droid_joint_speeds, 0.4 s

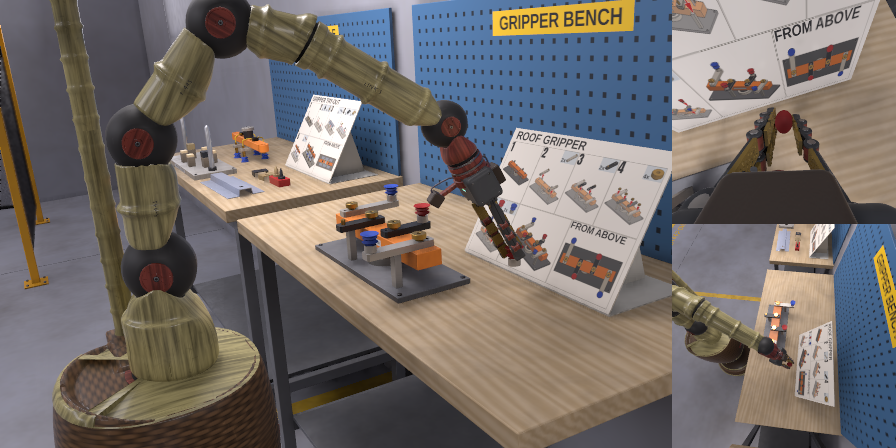R joints 16 1 30 93 1 29 -1, 656 -175 92, 43 -12 -89, -27 -96 0, 25. Torso joints 76. Base. Camera -117 -1114 521, 39 88 -29, 90 -43 -8

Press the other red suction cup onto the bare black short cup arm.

[-0.02, -0.04, -0.01, 0.02, -0.02, 0.02, 0.03, 0.85, 0.000, 0.000, 0.000, 0.000]
